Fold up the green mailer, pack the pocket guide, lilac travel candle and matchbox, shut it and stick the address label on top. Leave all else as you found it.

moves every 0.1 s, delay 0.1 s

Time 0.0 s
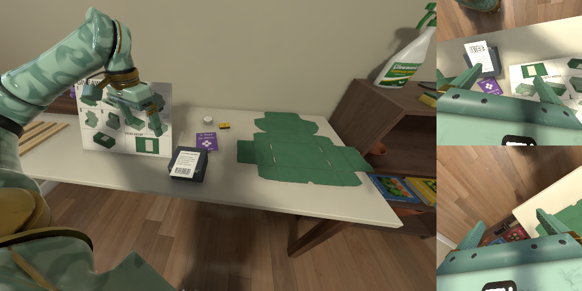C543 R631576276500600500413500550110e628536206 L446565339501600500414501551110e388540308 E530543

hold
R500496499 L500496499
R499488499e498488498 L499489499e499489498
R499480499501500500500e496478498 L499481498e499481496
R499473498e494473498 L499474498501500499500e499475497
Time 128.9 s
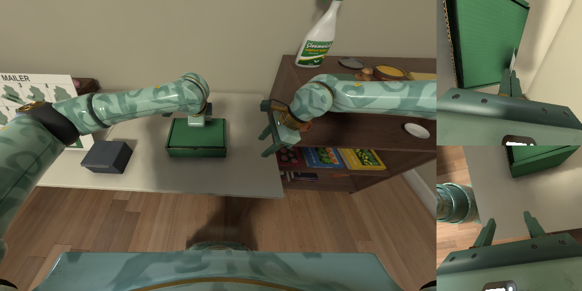C555 R538601322466594501502500600060e616532285 L485598351502584554502446584000e415555302 E500554

L500522484
L500519487
L500517491
L500514494
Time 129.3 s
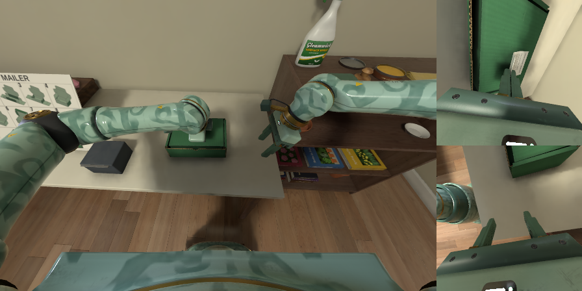C555 R538601322466594501502500600060e617532285 L485607344502584554502446584000e413560300 E500554

L500510496
L500505498499500500500
L500499503492500501500
L500494507485500501522
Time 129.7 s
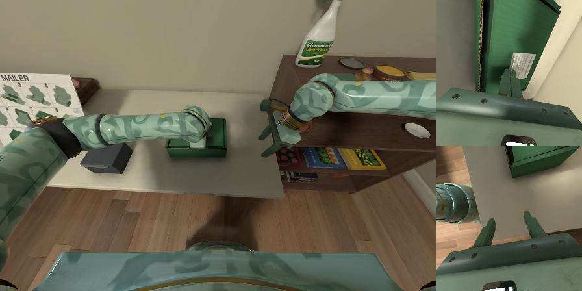C555 R538601322466594501502500600060e617532285 L485612342502585553502447584000e413562299 E500554

L500495510479500500500
L500498510476499500538
L500502509474500500500
L500505507473500500524
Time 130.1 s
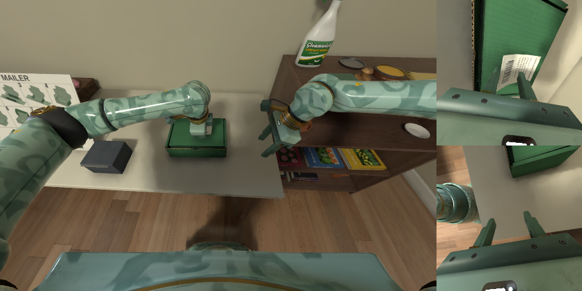C555 R538601322466594501502500600060e617532285 L485610346501596527502473596049e419557303 E500554

L501507504475500500500
L501507501479500500503
L500506500487500500500
L500504499494500500500
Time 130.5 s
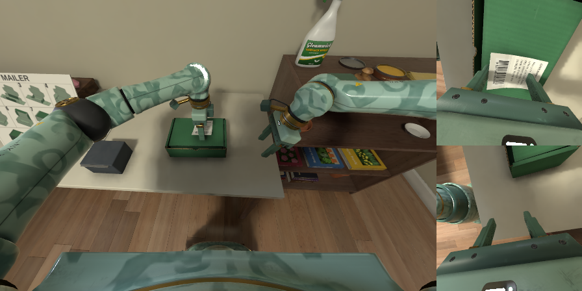C555 R538601322466594501502500600060e617532285 L485613348500600490503510600076e431555306 E500554

L500501495496500500500
L499500491494500501518
L499498489493500501500
L499498490493500500515
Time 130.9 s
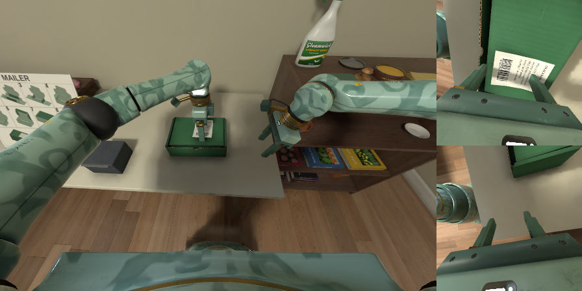C555 R538601322466594501502500600060e617532285 L485613347501599483503517598090e434555307 E500554

L499499493
L499501497
L499497497503499501500
L499492497507499501500
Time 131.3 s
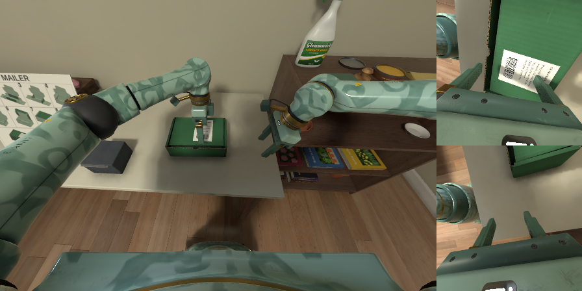C555 R538601322466594501502500600060e617532285 L485611345501597477503523597110e434554307 E500554

L498493498506500500500
hold
L500500499
hold
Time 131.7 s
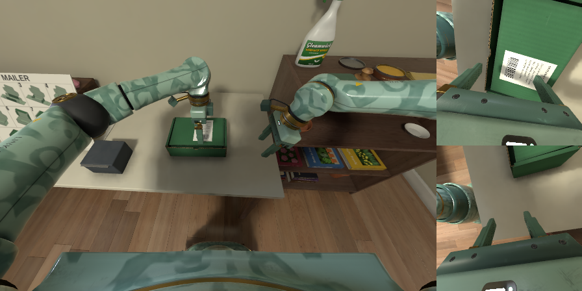C555 R538601322466594501502500600060e617532285 L485609344500599484503516599110e430553306 E500554

hold
hold
L495503509505500500500
L491506518509500500482
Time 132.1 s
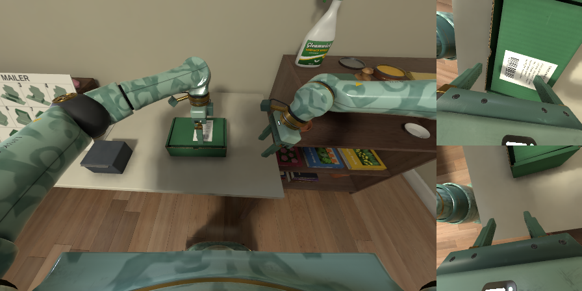C555 R538601322466594501502500600060e617532285 L485610344500599484503516599110e430553306 E500554

L489506520510500500500
L490505518510500500481
L494509511507500500500
L498512503
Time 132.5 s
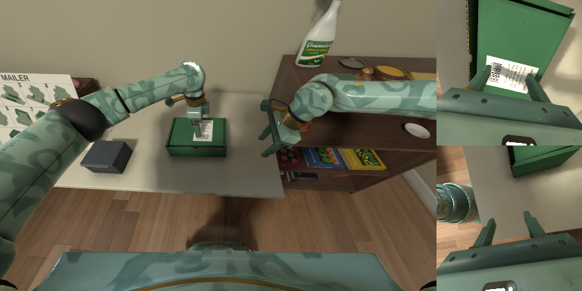C555 R538601322466594501502500600060e617532285 L481613352500600498503502600074e427555305 E500554

L500510500
hold
L500495499
L500488499
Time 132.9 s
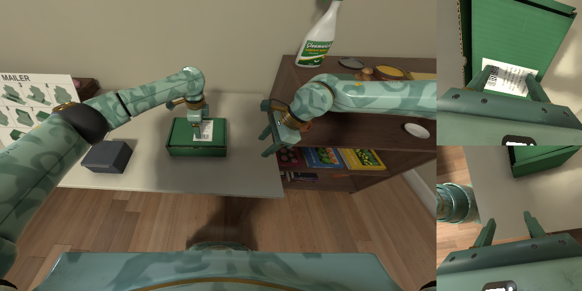C554 R538601322466594501502500600060e617532285 L481615353500600500503500600074e427557305 E500554

L499489499
L499496499500500500460
L500506500500500500460
L501512500500500500460
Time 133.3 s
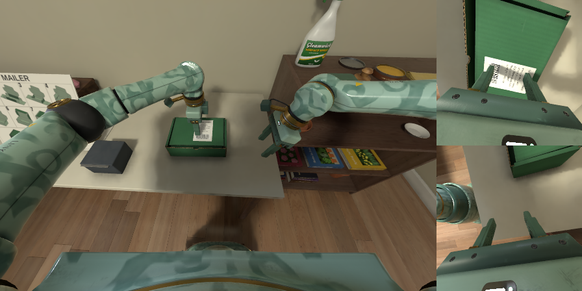C555 R538601322466594501502500600060e617532285 L480612353500600500503500600047e426555305 E500554

L500510500500500500483
hold
L499496499
L502489499
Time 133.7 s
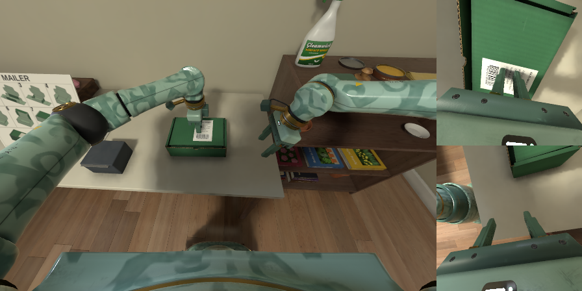C554 R538601322466594501502500600060e617532285 L480615353500600500503500600018e427557305 E500554

L519490499
L534497498
L527506498
L511511499
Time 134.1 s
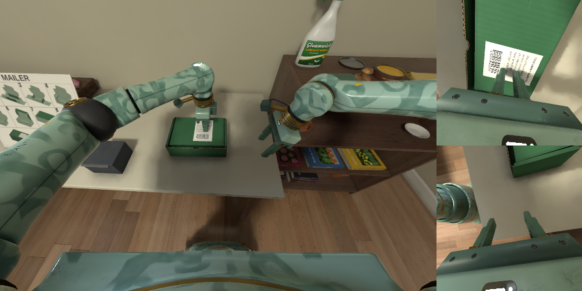C555 R538601322466594501502500600060e616532285 L489613352500600499503501600018e433556306 E500554

L500509500
hold
L499496500
L499489500
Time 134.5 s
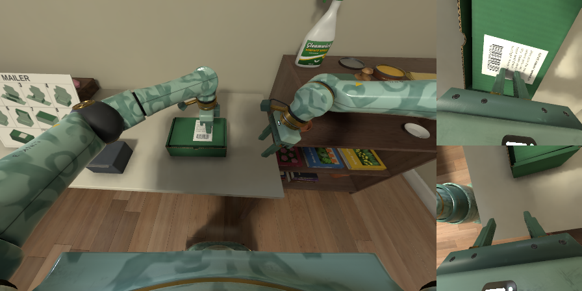C554 R538601322466594501502500600060e617532285 L491615352500600500503500600018e436557306 E500554

L499489500
L500496499500500500540
L500506499500500500540
L500512499500500500539
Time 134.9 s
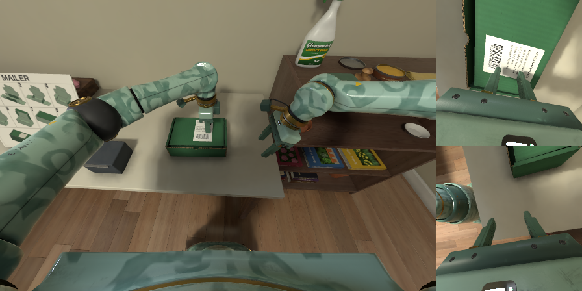C555 R538601322466594501502500600060e617532285 L490612352500600500503500600035e435555306 E500554

L499510499
hold
L499496500
L499489500
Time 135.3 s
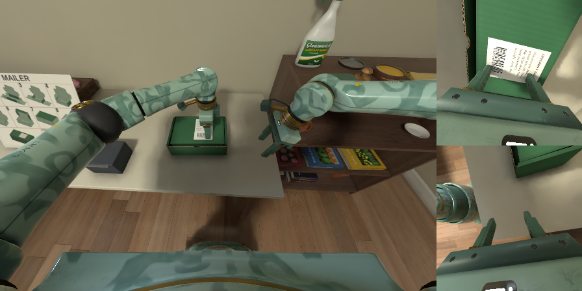C554 R538601322466594501502500600060e617532285 L490615352500600500503500600075e435557306 E500554

L500489500
L500494499
hold
hold
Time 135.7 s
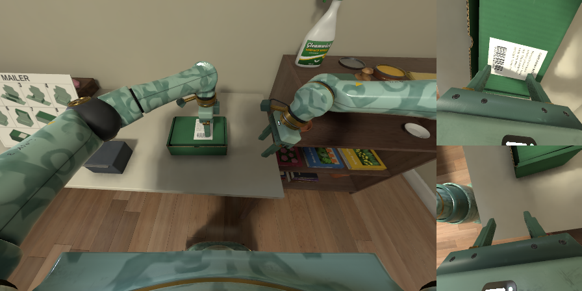C555 R538601322466594501502500600060e617532285 L490612352500600500503500600074e435555306 E500554

hold
hold
L498485497500500500470
L493472494500500500480
L479471485
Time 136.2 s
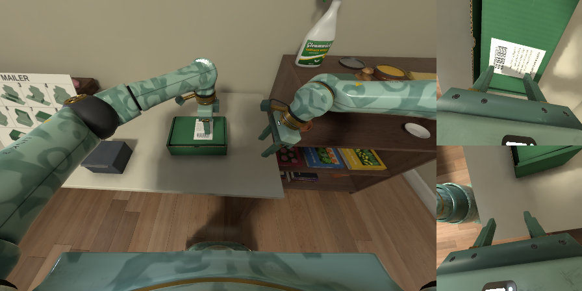C555 R538601321466594501502500600060e617532284 L490608352500600500503500600052e434554306 E500554

L465478476499500500513
L457483472
L456485471499500500513
L458485471
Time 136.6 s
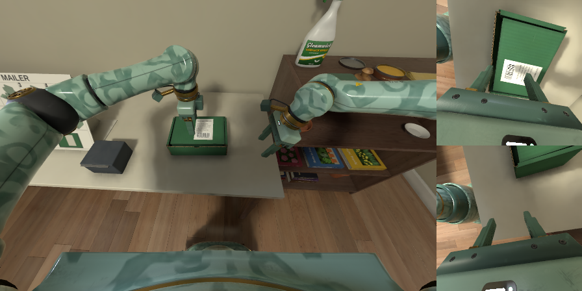C555 R538601322466594501502500600060e617532285 L475599342501600500503500600079e417549304 E500554

L461486472
L475491482
L489496493
hold
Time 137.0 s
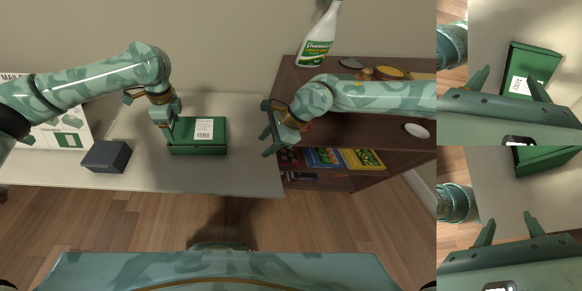C554 R539601322466594501502500600060e617532285 L463594334501600500502500600080e400545297 E500554

hold
L499499499
hold
hold
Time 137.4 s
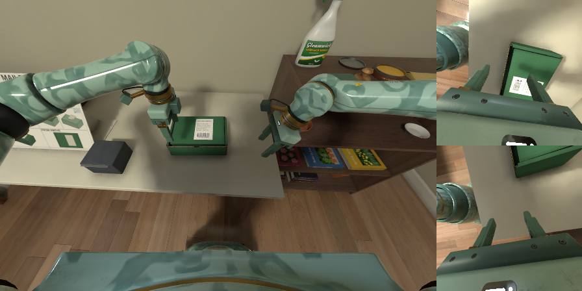C555 R538601322466594501502500600060e617532285 L462594333500600499502501600080e400545297 E500554

hold
hold
hold
hold
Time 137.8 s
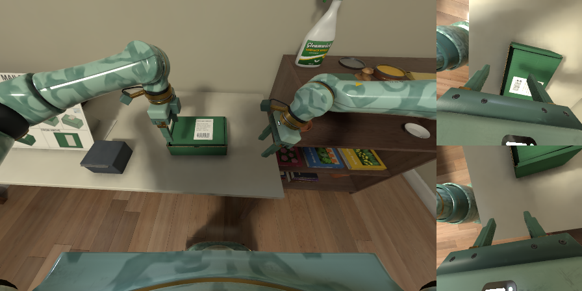C555 R538601322466594501502500600060e617532285 L462594333500600499502501600080e400545297 E500554

hold
hold
hold
hold
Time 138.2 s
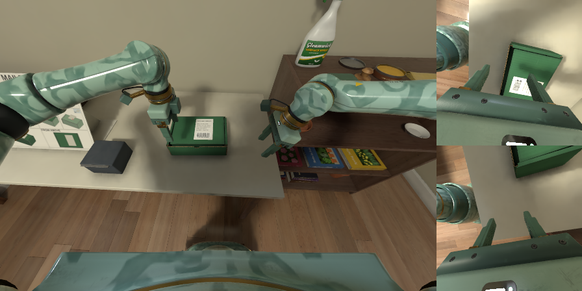C555 R538601322466594501502500600060e617532285 L462594333500600499502501600080e400545297 E500554

done
